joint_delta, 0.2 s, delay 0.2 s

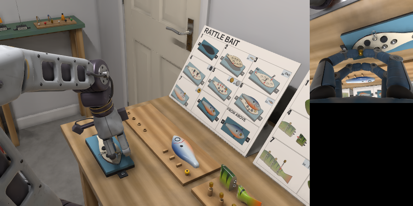R joints -40 -25 140 -14 57 -28, 542 124 38, 24 -6 -97, 26 97 0, 9, tips 18 -13 131, 18 12 131, -18 6 130, -18 -7 130. Torso joints 175. Camera 292 -506 589, 43 75 -50, 87 -49 0

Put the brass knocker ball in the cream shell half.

R502503502501497500491t500502499i500497498m500497499r500501499
